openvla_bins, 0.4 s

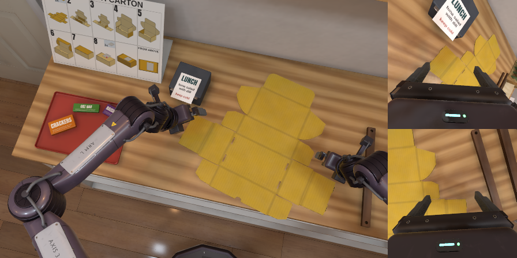R 446 110 1059, 16 1 99, 89 43 -15, 110. L -22 -32 1073, 41 -1 91, 86 -33 -39, 110. Base. Camera 2023, 0 -32 -95

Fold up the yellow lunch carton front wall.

128 128 128 128 128 128 255 166 115 134 177 103 213 255 128 128 128
